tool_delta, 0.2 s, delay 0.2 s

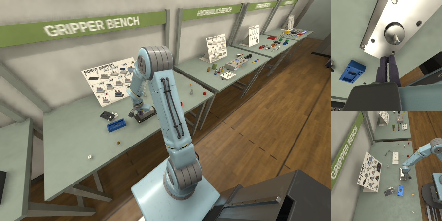R -182 598 529, 0 100 0, 99 0 -12, 4. Base. Camera 663, 0 73 68, 100 0 0

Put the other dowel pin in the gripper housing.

R500500501500500500515
